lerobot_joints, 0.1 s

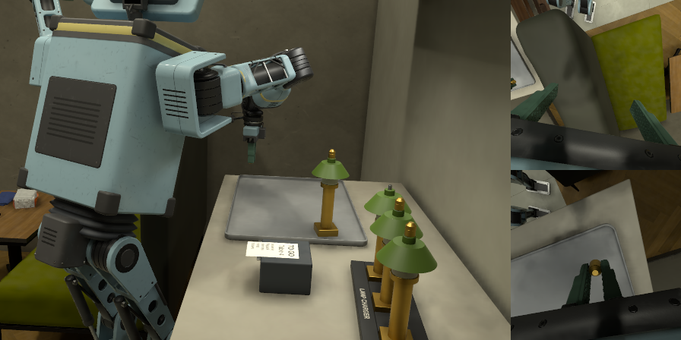R joints 119 17 -122 84 -75 63 -52, 523 -94 914, 0 0 -100, 92 39 0, 17. L joints 4 139 37 119 138 -79 46, 354 249 1213, 0 0 -100, 0 100 0, 110. Torso joints 468. Base. Camera -955 -1035 1382, 81 51 -28, 54 -84 4
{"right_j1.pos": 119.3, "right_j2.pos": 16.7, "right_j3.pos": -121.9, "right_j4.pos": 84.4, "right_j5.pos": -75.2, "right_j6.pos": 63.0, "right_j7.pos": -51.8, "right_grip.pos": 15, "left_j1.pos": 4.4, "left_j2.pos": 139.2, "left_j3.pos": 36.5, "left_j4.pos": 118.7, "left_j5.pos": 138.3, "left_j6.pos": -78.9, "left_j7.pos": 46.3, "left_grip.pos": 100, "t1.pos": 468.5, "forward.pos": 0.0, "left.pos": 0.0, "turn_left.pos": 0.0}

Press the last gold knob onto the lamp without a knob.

{"right_j1.pos": 124.3, "right_j2.pos": 20.3, "right_j3.pos": -120.3, "right_j4.pos": 88.3, "right_j5.pos": -72.8, "right_j6.pos": 66.7, "right_j7.pos": -47.6, "right_grip.pos": 0, "left_j1.pos": 4.4, "left_j2.pos": 139.2, "left_j3.pos": 36.6, "left_j4.pos": 118.7, "left_j5.pos": 138.3, "left_j6.pos": -78.9, "left_j7.pos": 46.3, "left_grip.pos": 100, "t1.pos": 468.5, "forward.pos": 0.0, "left.pos": 0.0, "turn_left.pos": 0.0}
